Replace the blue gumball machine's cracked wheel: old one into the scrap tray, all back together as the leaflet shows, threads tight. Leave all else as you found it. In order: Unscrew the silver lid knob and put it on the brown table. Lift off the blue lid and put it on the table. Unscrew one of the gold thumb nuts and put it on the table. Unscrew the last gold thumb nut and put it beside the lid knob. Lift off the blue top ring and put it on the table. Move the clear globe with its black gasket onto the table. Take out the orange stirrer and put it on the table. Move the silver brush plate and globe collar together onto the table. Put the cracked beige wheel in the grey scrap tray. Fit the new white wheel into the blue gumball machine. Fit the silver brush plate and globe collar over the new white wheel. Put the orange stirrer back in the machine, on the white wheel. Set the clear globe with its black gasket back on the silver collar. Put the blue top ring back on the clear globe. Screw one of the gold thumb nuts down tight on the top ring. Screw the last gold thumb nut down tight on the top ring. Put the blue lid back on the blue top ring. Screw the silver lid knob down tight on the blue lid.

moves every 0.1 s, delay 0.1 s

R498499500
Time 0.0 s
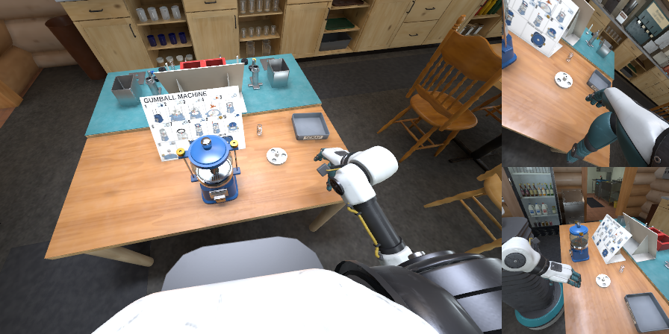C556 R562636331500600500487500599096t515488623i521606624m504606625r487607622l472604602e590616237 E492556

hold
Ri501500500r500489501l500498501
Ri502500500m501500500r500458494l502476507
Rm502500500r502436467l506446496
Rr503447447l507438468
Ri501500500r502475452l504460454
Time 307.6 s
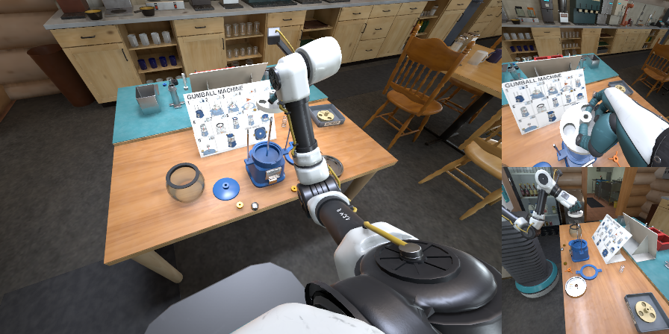C550 R519578383454587518537500593008t518530607i519561608m507545563r490543556l478542551e547604311 E475548

Rt500503498
hold
hold
hold
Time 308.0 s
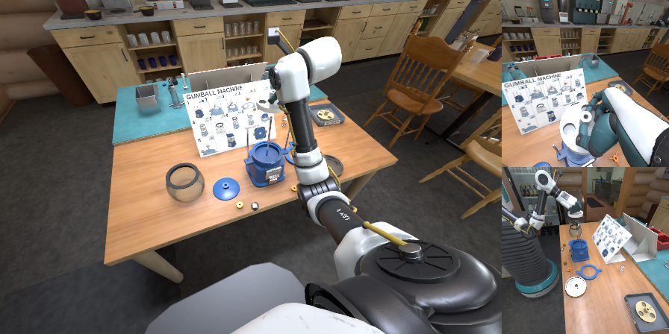C550 R518578382453587518537501593008t518530607i519561608m507545563r490543556l478542551e545604310 E475548

R499505500501508500500
R502513504501516500500
R503521506501524500500
R503522507501527500500
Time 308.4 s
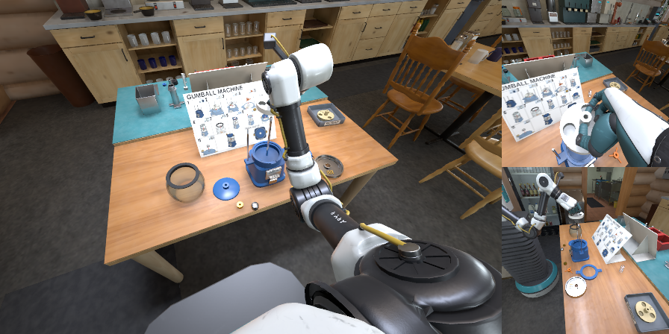C550 R519581384456586525549500587008t518530607i519561608m507545563r490543556l478542551e541607309 E475548

R502521506501526499500t500502498i501493496
R502518505501521499500
R501510502501513499500
hold
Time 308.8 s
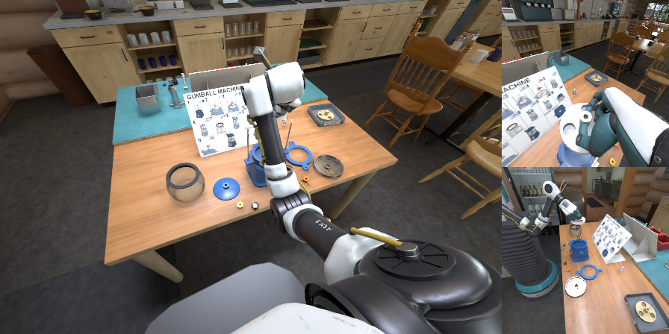C550 R521589387466586538573499568008t518530607i519561608m507545563r490543556l478542551e529611303 E475548

R500498499i501492496
Rt500503498
hold
R499500499500501500500
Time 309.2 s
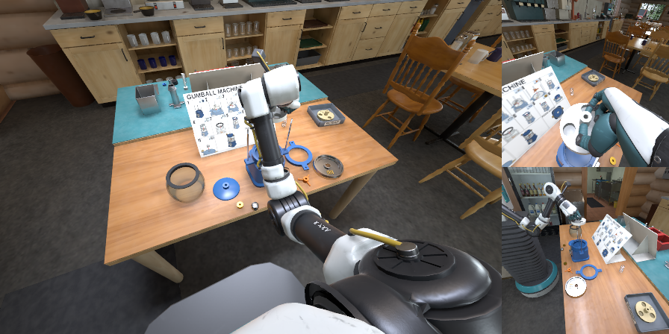C550 R521590387467586539575498566008t518530607i519561608m507545563r490543556l478542551e527611302 E475548

R499503499500503501500
R499507498
R499507499500502500500
R499507499
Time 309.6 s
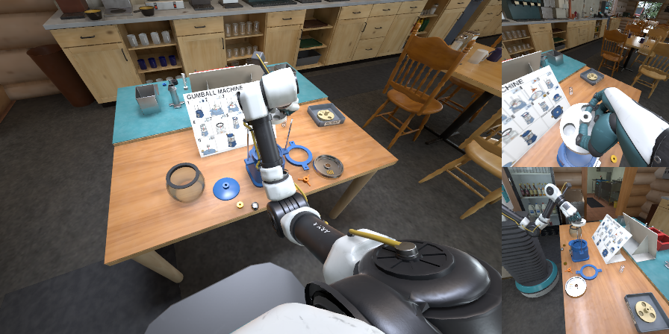C550 R521592387468586540577499564008t518530607i519561608m507545563r490543556l478542551e527612301 E475548

R499506499
R500506498
Rt500502498i501493496
hold
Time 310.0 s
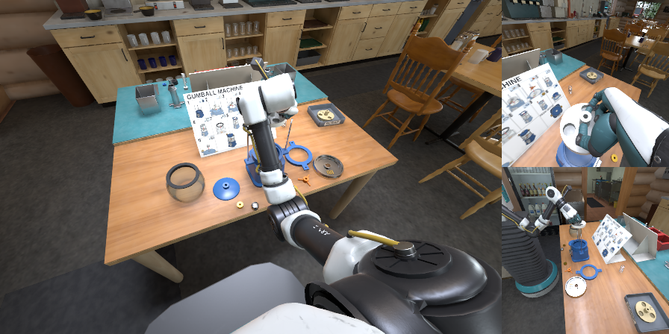C550 R521595388468586540577499564008t518530607i519561608m507545563r490543556l478542551e527614299 E475548

hold
hold
Ri501492496
R500497498
Rt499503498
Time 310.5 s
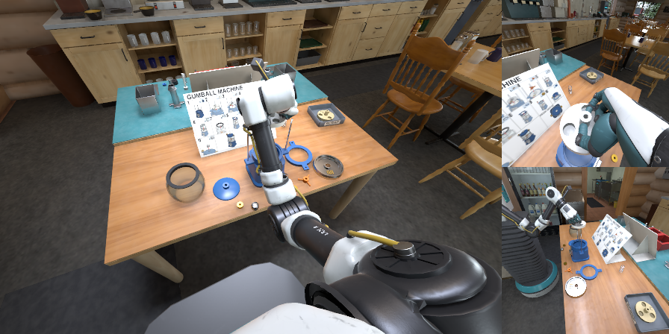C550 R521595387468586540577499564008t518530607i519561608m507545563r490543556l478542551e527614299 E475548

hold
hold
R499508499
R498520499
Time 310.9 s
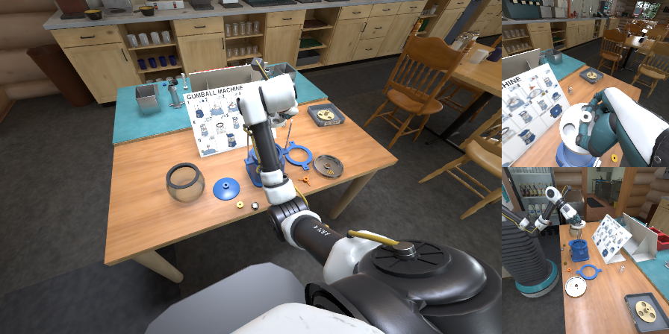C550 R521595387468586540577499564008t518530607i518561608m507545563r490543556l478542551e527614299 E475548

R499534499500499500500
R500538499
R501541499
R501542499
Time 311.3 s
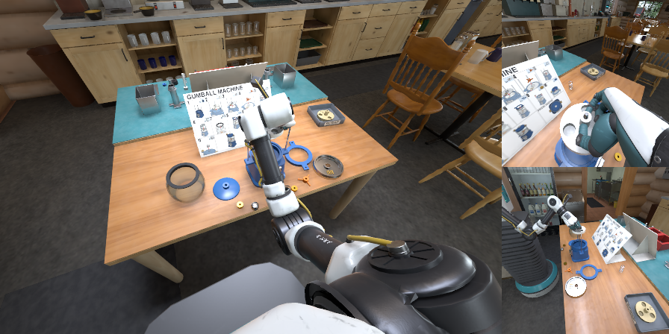C550 R521608388468586540577499564008t518530607i518561608m507545563r490543556l478542551e530619293 E475548

R500543498500499500500t500502498i501493496
R500543498
R500543499501499500500
R499542499
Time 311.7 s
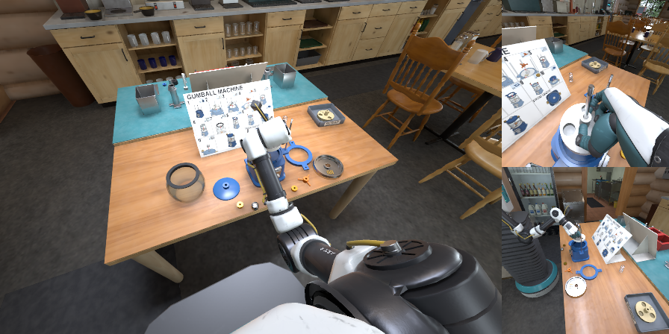C550 R521626387468586539576499565008t518530607i518561608m507545563r490543556l478542551e534624285 E475548

R499535499t499503497
R500527499t499504498i501492496
R500517499
R500512498t500504497
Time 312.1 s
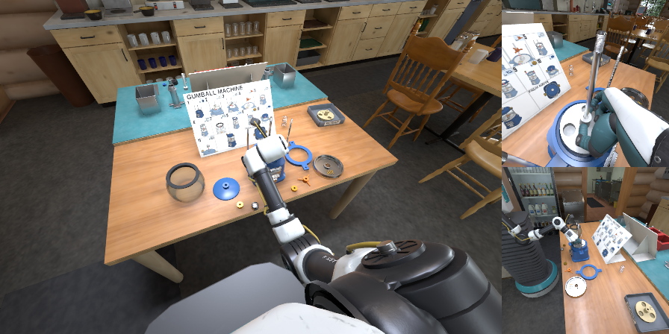C550 R521639388467586540576498565008t518530607i518561608m507545563r490543556l478542551e536627279 E475548

R499506498t500504497
hold
R499499499
hold
Rt499503498i501493496
Rt500501499i501496498
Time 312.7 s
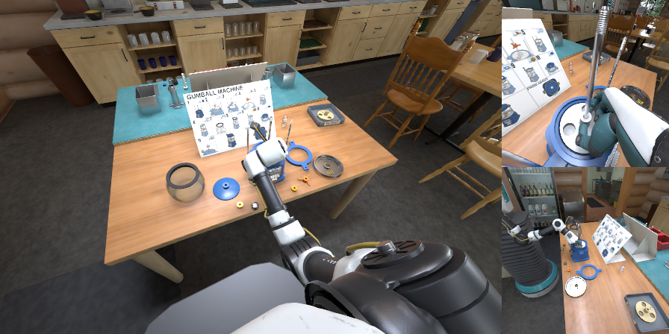C550 R520642388468586540576498565008t518530607i518561608m507545563r490543556l478542551e536627278 E475548

Rt500499500i500499500
R499493499t500498500i500502500
R499483499t500495500i500504500
R503474496500500499500t499490499i499512499m500499503r500499502l500499501
R512470490t498490500i498512500m500499506r500498506l501497503
R524477482499501499500t499495500i499508500r500499504l500499504
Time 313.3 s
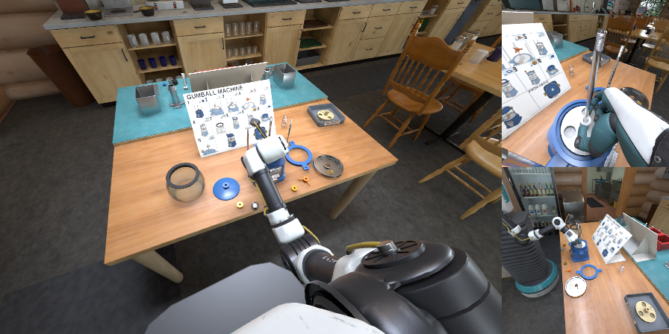C550 R521637387468586540576498565016t518525607i518566608m507545563r490543556l478542551e536627279 E475548

R537487473498501499500m500500506r500497504l500499503
R546497468498502499500m500500506r500499505l500501504
R551501467498502499500l501499504
R553503470498503499500l501499504
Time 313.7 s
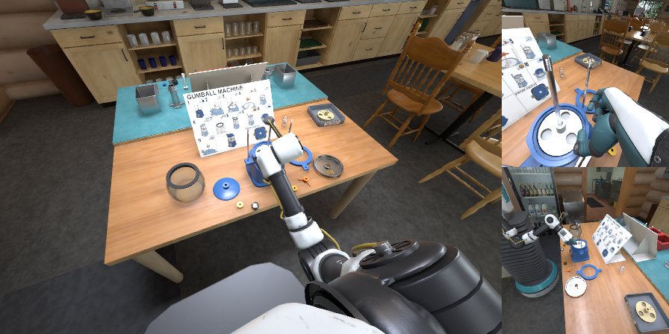C550 R534632378469587539577498564024t517519607i517574608m507544571r490539562l478540555e551628275 E475548

R554506475497502498500t500501500r500500502
R554510482497502498500r500500501
R553515491497502498500
R552520500497503499500
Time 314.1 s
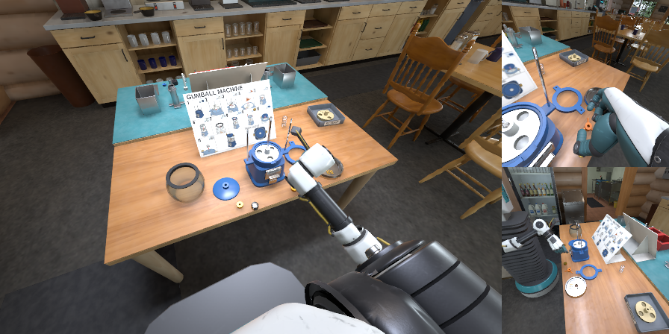C550 R554635369472589537579499562024t517520607i517574608m507544574r490540566l479539559e584617267 E475548

R549524509497503499500
R546527515498503499500
R545529519498502498500
R545530520498502498500
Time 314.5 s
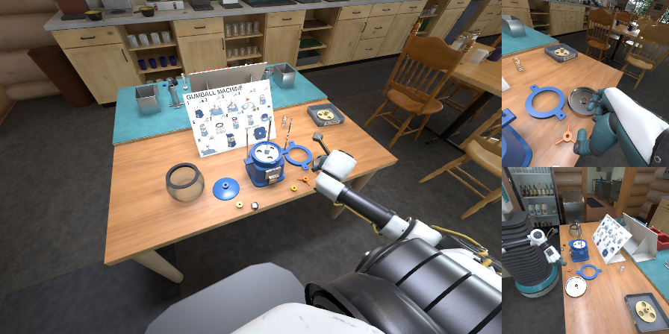C550 R574645371475590535581500559024t517520607i517574608m507544574r490540566l479539559e604598268 E475548

R545530520498502498500
R543529519498502499500
R542528517498502499500
R535524514499502498500
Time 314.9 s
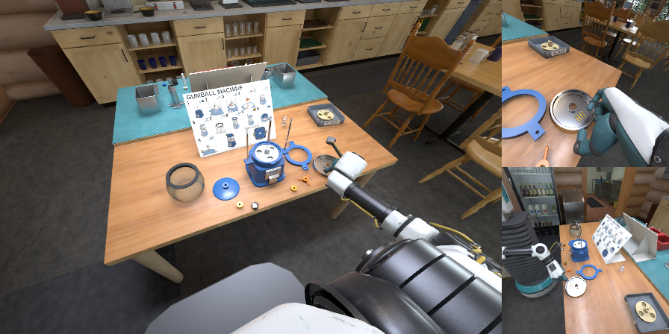C550 R592657378477592532582501557023t517520607i517574608m507544574r490540566l479539559e601600270 E475548

R526520511499502498500
R515513507
hold
hold
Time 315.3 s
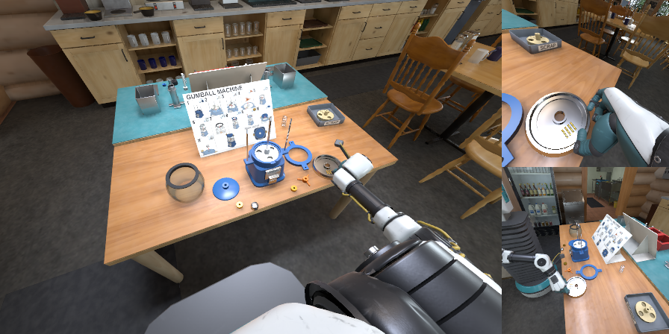C550 R603665383479593531584501555023t517520607i517574608m507544574r490540566l479539559e596605274 E475548

hold
hold
hold
hold
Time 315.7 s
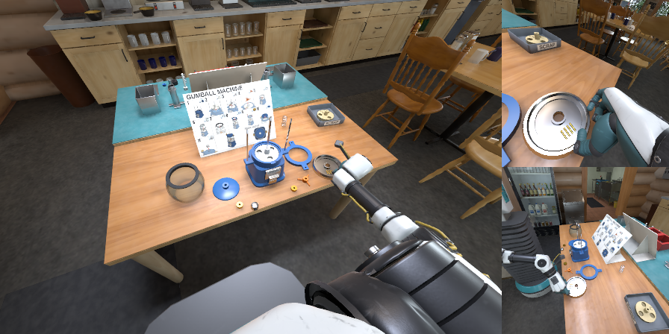C550 R604666383479593531584500555023t517520607i517574608m507544574r490540566l479539559e595605274 E475548

R499498500
R499498501
hold
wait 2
R494501506500501500500t499495500i499504499
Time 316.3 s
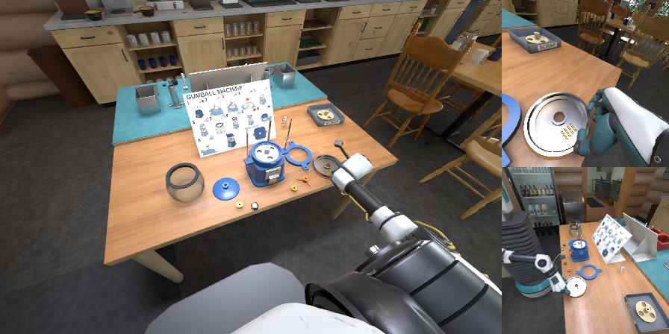C550 R604666384479593531584500555023t517520607i517574608m507544574r490540566l479539559e595606274 E475548

R489504514
R483508521500501500500i499504500
R482509523500502500500
R484512520
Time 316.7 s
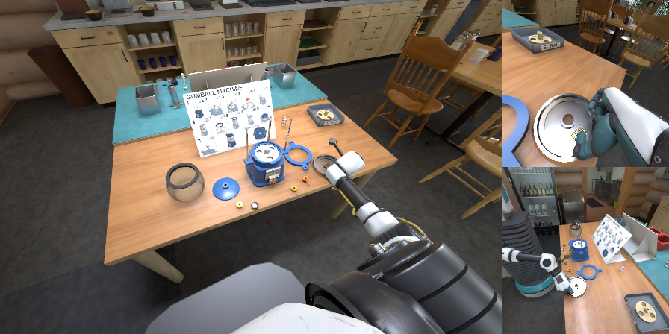C550 R600668390479593531584501554030t516516607i516578607m507544574r490540566l479539559e587610279 E475548

R488514515
R493516507500501499500
R497514502
R499508499
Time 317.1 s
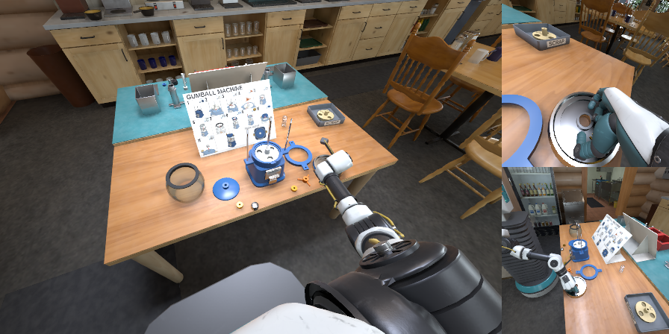C550 R596675395480593531585501552030t516516607i516578608m507544574r490540566l479539559e576614287 E475548

R499503498
R499503498500501500500
hold
Rt499500500
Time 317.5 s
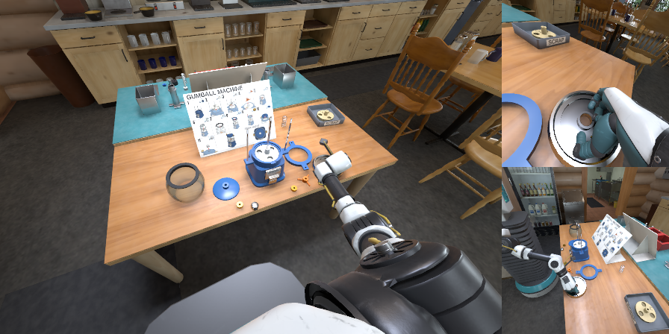C550 R596675396480593531585501552031t516516607i516578608m507544574r490540566l479539559e574614288 E475548

Rt501512499i502488500
hold
Ri502488500
Rt500505500i500495500
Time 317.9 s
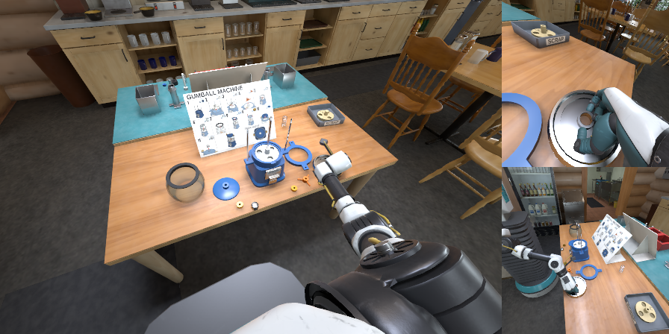C550 R596676395480593531585501552017t517524606i518568608m507544574r490540566l479539559e574614288 E475548

Rt499499499i500496498m500500499
Rt499504498i501492496m500500497r500500497l500500498
R500500498t500509497i502488494
R500499496m500500497r500500497l501500497
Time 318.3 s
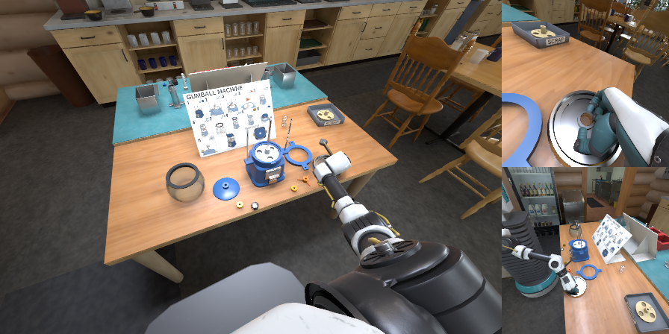C550 R596676395480593532586501552017t517523606i517567607m507544572r490540564l479539558e574614288 E475548

R501498495t501512496i503485494m500500497r500500497l501501497
R501497496m500500497r500500497
R501495497t500508497i502489496m500500497r500500497l500500498
R500494499t499508497m500500497r500500497l500500498
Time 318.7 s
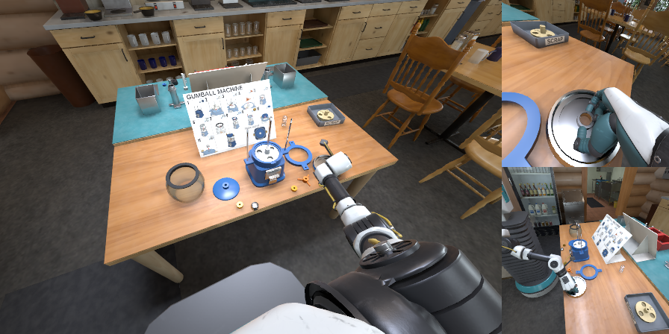C550 R596676394480593531586501552017t518524607i518567608m507544568r490540561l479540555e575614287 E475548

R499491499m500500497l500500498
R499486499t499504498i501492497m500500497r500501497l500501498
R499481499m500500497l500501498
R499477500t499506497i501491496m500501498
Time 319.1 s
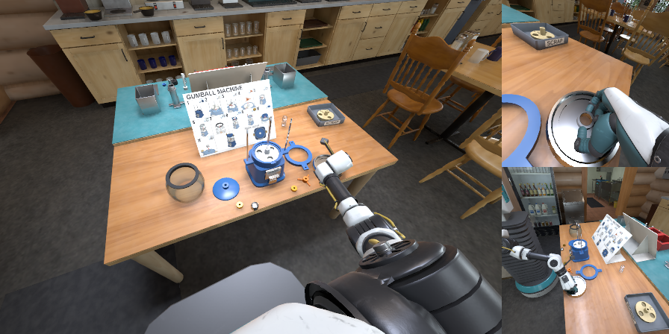C550 R596673394480593532586501552017t518524607i518567608m507544565r491540558l479540552e576614286 E475548

R499480499t500507497i502489495m500501498r499501499l500501499
R500487499t500509496i502488494r499502499
Rt500510496i502487494
Rt500511495i502486493
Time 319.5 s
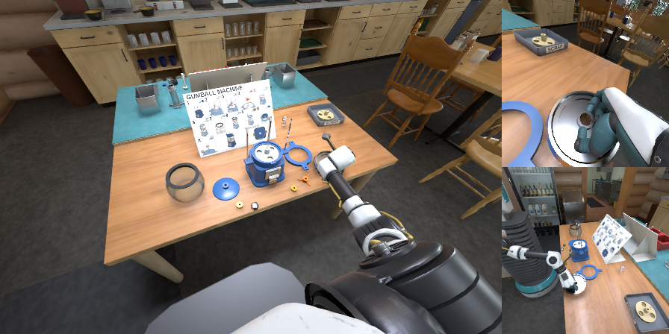C550 R596667394480593532586500552017t517524607i517567608m507545563r490542556l478541551e580612285 E475548

Rt501512495i503485493r500501500
R498496498
R495487498
R491476498500499500500
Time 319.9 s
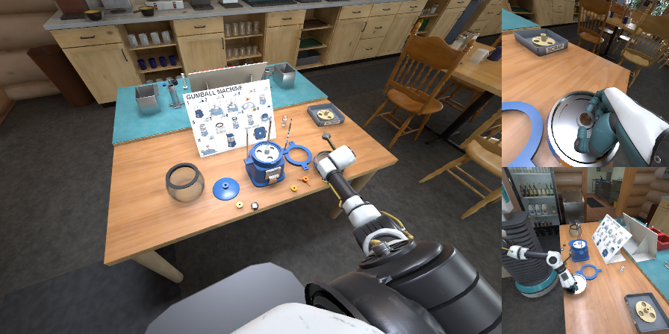C550 R596667394480593532586501552017t518524607i518567609m507545562r490543556l478541551e580612285 E475548

R485461498501497500500
R481451496500496500500
R478444496500496500500
R476440497500497500500
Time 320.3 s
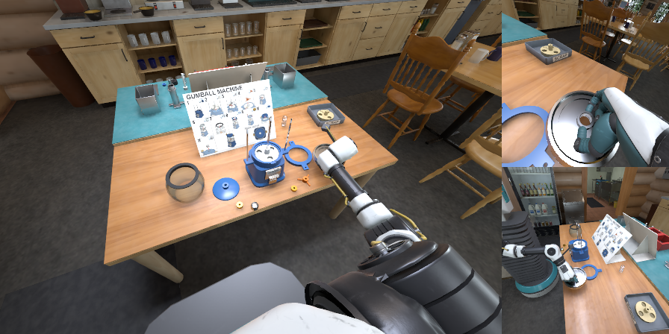C550 R590653393479593531584500554017t518524607i518567609m507545562r490543556l478541551e585610283 E475548

R474440496500497500500
R472439496500496501500
R472440496500496501500
R473440497500496501500
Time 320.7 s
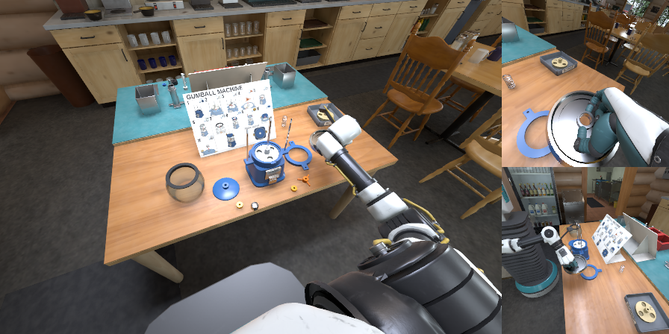C550 R580631392478592531581500558017t518524607i518567609m507545562r490543556l478541551e591603284 E475548

R473440497500496500500
R473440497500496500500
R473441497500496500500
R472443497499496500500
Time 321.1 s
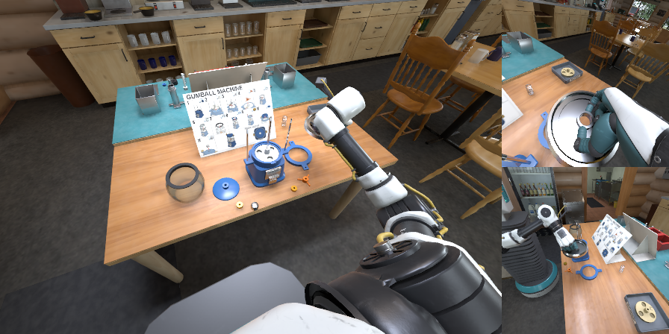C550 R570609391476592530579500562017t518524607i518567609m507545562r490543556l478541551e590599291 E475548

R467447496500496500500
R461454495500496500500
R453466494500496500500
R447479494500496500500
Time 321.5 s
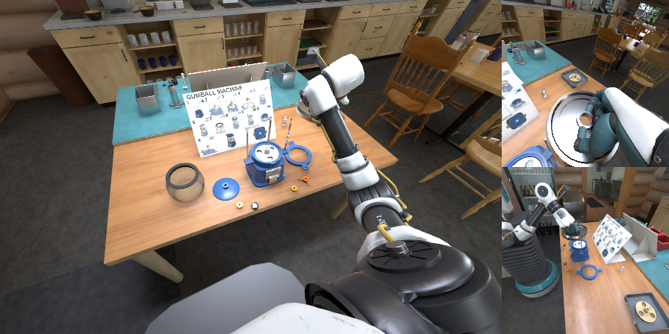C550 R557590390475592529575500566017t518524607i518567609m507545562r490543556l478541551e576600303 E475548

R443493494500496500500
R442503495500496500500
R443510495500496500500
R447513495500496500500
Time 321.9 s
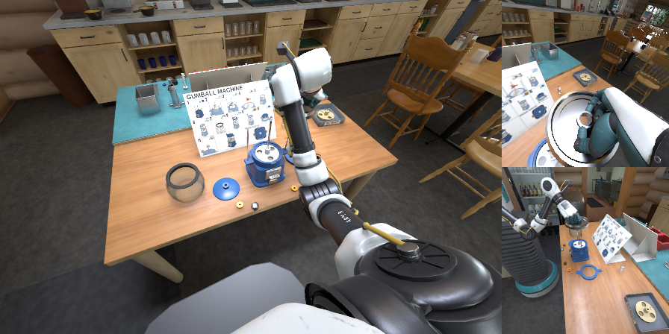C550 R536589388473592527572501570017t518524607i518567609m507545562r490543556l478541551e547606309 E475548

R458512496
R469508497500498501500
R483503498
hold
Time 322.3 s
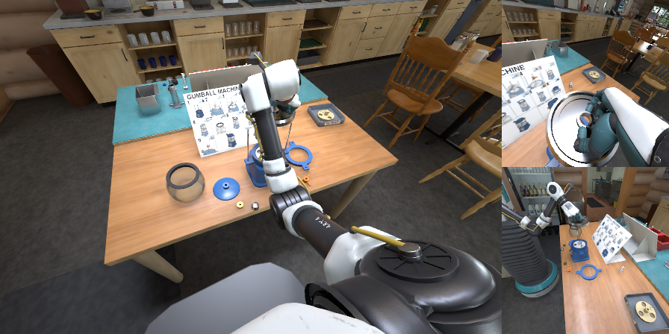C550 R521594387472592526569501572017t518524607i518567609m507545562r490543556l478541551e528609305 E475548

hold
hold
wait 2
R500497497
hold
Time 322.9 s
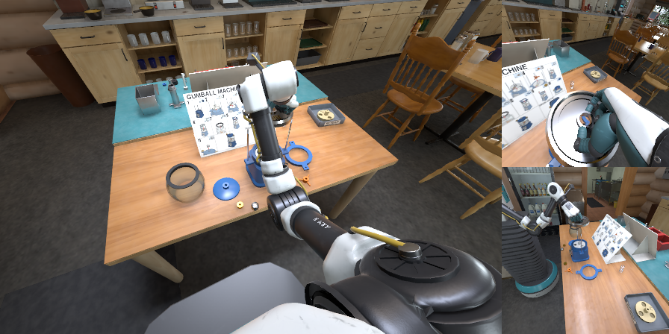C550 R520594387471592526569501572017t518524607i518567609m507545562r490543556l478541551e527609304 E475548

hold
hold
R500503498500500499500
R501509498
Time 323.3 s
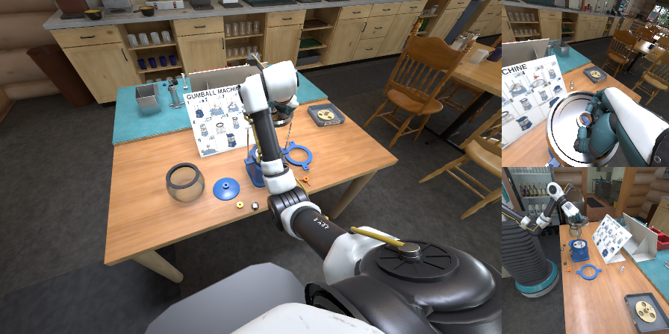C550 R520594387471592526569501572017t518524607i518567609m507545562r490543556l478541551e527609304 E475548

R501515498
R501518498
R500526498
R499535498
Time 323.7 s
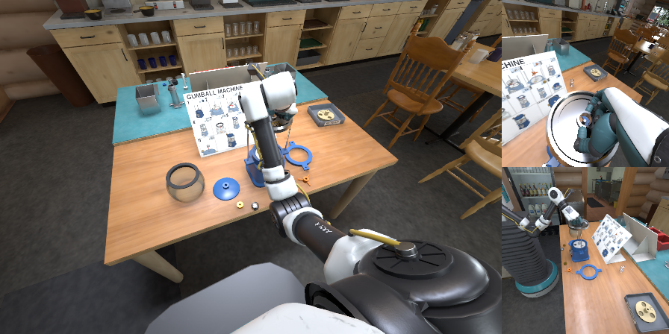C550 R521601387472592526569501572017t518524607i518567609m507545562r490543556l478541551e528612301 E475548

R499541498
R499543498
R500544498
R500543498
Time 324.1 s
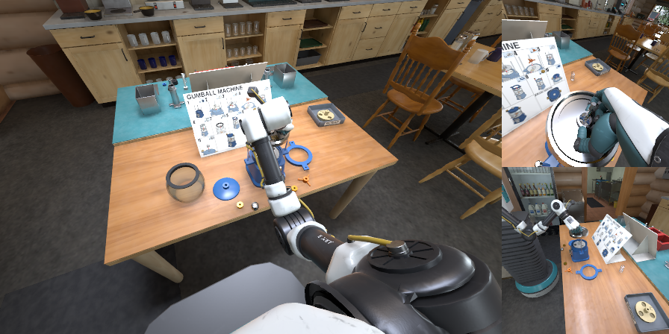C550 R521618387472593526569501572017t518524607i518567609m507545562r490543556l478541551e531619293 E475548

R500535498
R499525498
R499512499
hold
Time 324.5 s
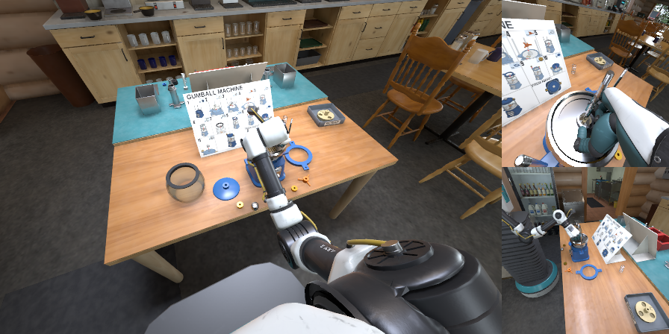C550 R521631387472592526569501572017t518524607i518567609m507545562r490543556l478541551e534623286 E475548

hold
hold
R500501498500500499500
R500505498
R499508498
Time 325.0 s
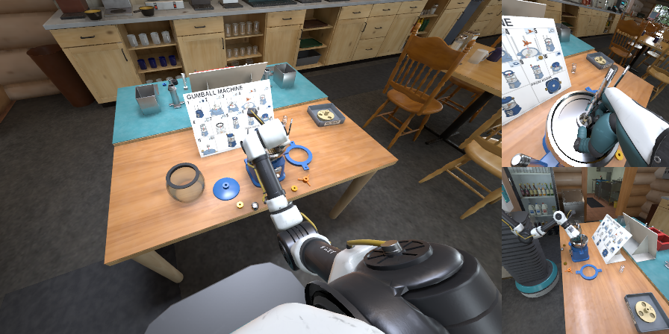C550 R521633387473593526569500572017t518524607i518567609m507545562r490543556l478541551e534624286 E475548

R499507499
R500506499
R500505499500500500500
R500506499
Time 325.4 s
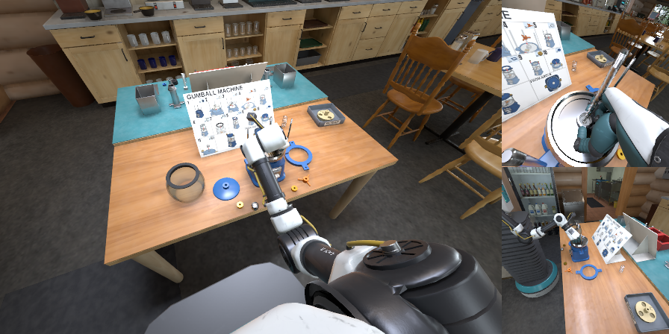C550 R521637387473593526569500572017t518524607i518567609m507545562r490543556l478541551e534624284 E475548

R499506499
R500505499
R500503499
R500502499500498500500
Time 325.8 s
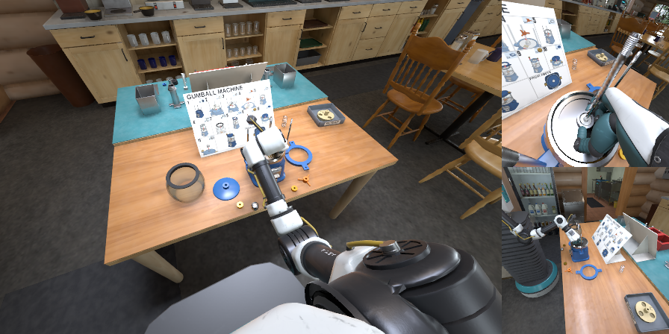C550 R521640387473593525569500572017t518524607i518567609m507545562r490543556l478541551e534625283 E475548

R499502499500496500500
R500500499500498500500
R500499498500503500500
R499498498500506500500
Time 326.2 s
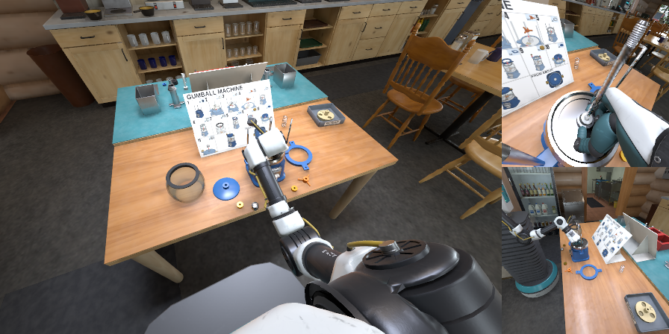C550 R521641387472593524567501574017t518524607i518567609m507545562r490543556l478541551e535625283 E475548

R498498498500506500500
R499498499500502500500
R500498499500498500500
R501499499500497500500
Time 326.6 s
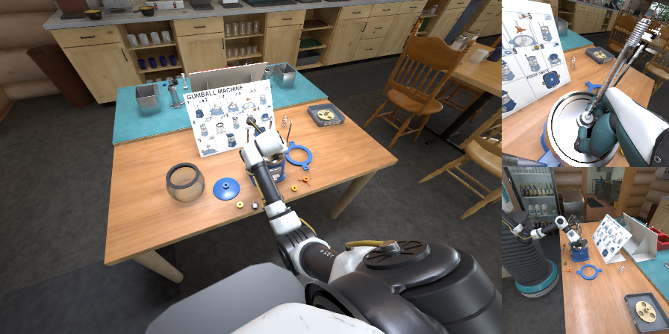C550 R520642387473593526571501571017t518524607i518567609m507545562r490543556l478541551e534625283 E475548

hold
R500499498
hold
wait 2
R500499499t500509497i501488494
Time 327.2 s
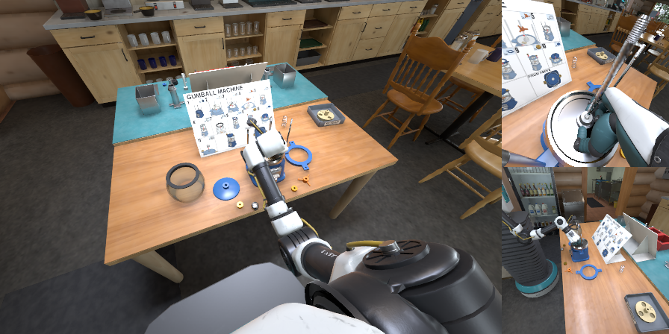C550 R521642387473593525569501572017t518524607i518567609m507545562r490543556l478541551e535625283 E475548

Rt500503499i500496498
Rt500499500i500501500
R499497499t500497500i501503500
R499489499t499494501i500505500
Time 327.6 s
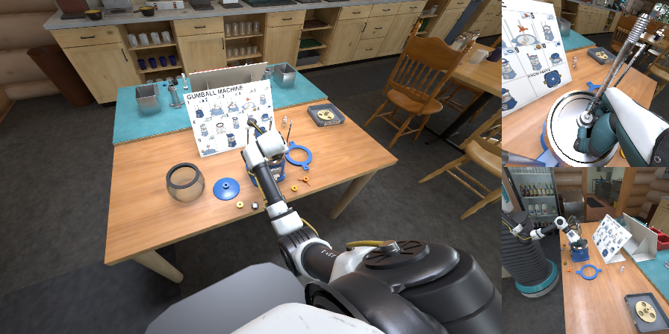C550 R521642387473593525569501572018t518523607i518568609m507545562r490543556l478541551e535625283 E475548

R499479498t497489502i499512499m500499505r500499502l500500503
R504472493501500500500t498493500i498510499m500499506r500498506l500499503
R512472486502502501500t499497499i499506499m500501507r500499504l501498506
R525481474502504502500m500500506r500499503
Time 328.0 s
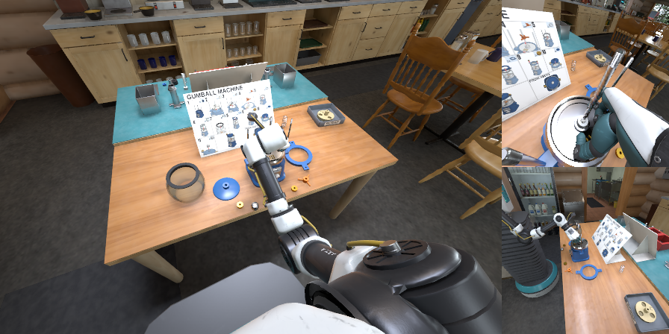C550 R522635386473593526570500572033t516514608i517579608m507544567r490541560l478541554e535624284 E475548

R535492464503506503500m500500505r500500502l500500503
R541500461503508503500m500499504l500500502
R543503464504508503500t500501500r500500502l500500502
R546509474504508503500r500500502
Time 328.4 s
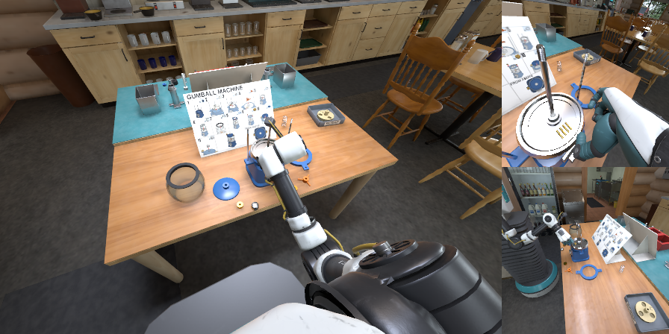C550 R535632373472590532576500565032t516515607i516579607m507544573r490541563l478540558e549628276 E475548

R548516484504508503500i499499500r500500502
R548523495504509503500r500500502
R546529502504508503500
R541535506504508503500
